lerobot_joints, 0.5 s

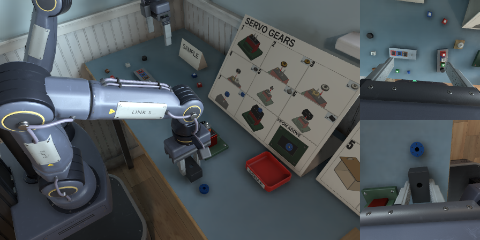R joints 16 4 1 109 -22 64 -95, 361 -355 29, 0 0 -100, -100 1 0, 36. L joints -32 39 -2 48 -16 103 27, 512 47 208, 0 0 -100, 0 -100 0, 110. Torso joints 285. Base. Camera 128 -775 662, 33 64 -69, 85 -53 -8
{"right_j1.pos": 15.8, "right_j2.pos": 3.7, "right_j3.pos": 0.6, "right_j4.pos": 108.6, "right_j5.pos": -21.9, "right_j6.pos": 63.9, "right_j7.pos": -95.4, "right_grip.pos": 33, "left_j1.pos": -31.7, "left_j2.pos": 38.8, "left_j3.pos": -2.5, "left_j4.pos": 47.8, "left_j5.pos": -16.3, "left_j6.pos": 103.1, "left_j7.pos": 27.3, "left_grip.pos": 100, "t1.pos": 284.7, "forward.pos": 0.0, "left.pos": 0.0, "turn_left.pos": 0.0}

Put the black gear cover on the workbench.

{"right_j1.pos": 16.0, "right_j2.pos": 4.1, "right_j3.pos": 0.4, "right_j4.pos": 109.3, "right_j5.pos": -22.1, "right_j6.pos": 62.8, "right_j7.pos": -95.3, "right_grip.pos": 25, "left_j1.pos": -31.7, "left_j2.pos": 38.8, "left_j3.pos": -2.5, "left_j4.pos": 47.8, "left_j5.pos": -16.3, "left_j6.pos": 103.1, "left_j7.pos": 27.3, "left_grip.pos": 100, "t1.pos": 284.8, "forward.pos": 0.0, "left.pos": 0.0, "turn_left.pos": 0.0}
